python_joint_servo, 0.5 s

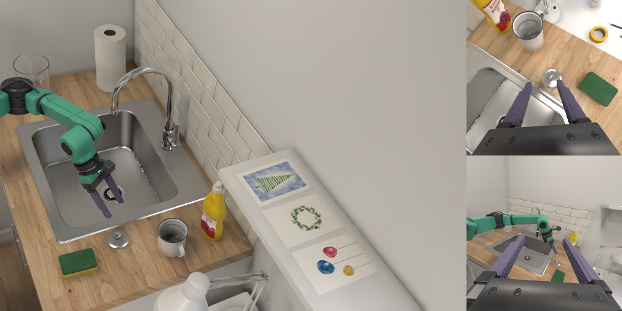R joints 25 40 0 144 -91 58 -6, 318 12 1279, 39 92 -7, 92 -39 4, 80. L joints 65 69 -59 93 -105 70 14, 542 282 1023, 48 -6 -88, -13 -99 0, 52. Torso joints 805. Camera 1007 -629 2261, -12 71 -70, 95 29 13
right.servo_j([0.433, 0.694, -0.002, 2.513, -1.593, 1.019, -0.098])
right.gripper.move(0.080)
left.servo_j([1.139, 1.211, -1.025, 1.629, -1.839, 1.226, 0.253])
left.gripper.move(0.052)
torso.move(0.805)

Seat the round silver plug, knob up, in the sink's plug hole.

right.servo_j([0.432, 0.694, -0.001, 2.515, -1.592, 1.019, -0.098])
left.servo_j([1.175, 1.029, -1.054, 1.494, -1.933, 1.293, 0.352])
